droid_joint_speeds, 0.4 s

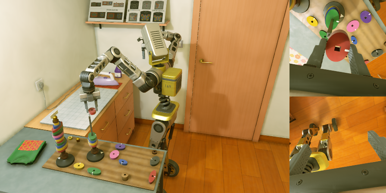R joints 1 118 36 120 -46 103 -136, 273 -297 1256, 0 0 -100, 0 -100 0, 110. L joints 140 14 94 86 39 79 -141, 225 602 1205, 0 0 -100, -73 -68 0, 42. Torso joints 481. Base. Camera -535 1504 1894, 37 -80 -47, -91 -41 -2

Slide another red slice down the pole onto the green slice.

[0.00, 0.00, 0.00, 0.00, 0.00, 0.00, 0.00, 0.00, -0.06, 0.07, 0.08, -0.14, 0.05, 0.00, 0.08, 0.63, 0.000, 0.000, 0.000, 0.000]
